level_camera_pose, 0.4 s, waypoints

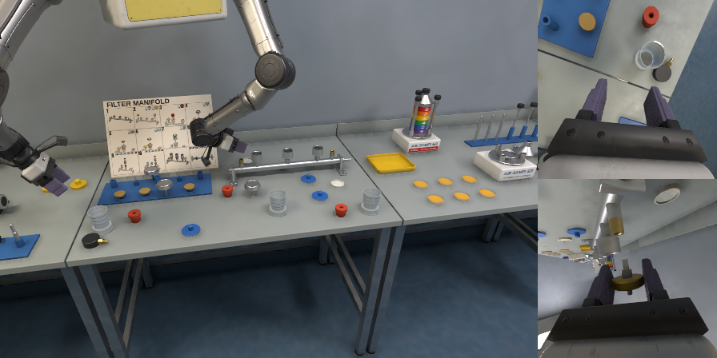R -119 588 1203, 67 53 52, -62 1 78, 42. L -633 571 914, 47 87 18, 36 0 -93, 57. Base. Camera 732, -1 52 85, 100 1 0
R470647551567553552438501578042 L342643479547587518536500407057 B500500500

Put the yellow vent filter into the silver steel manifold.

R472652551568552552439501579033
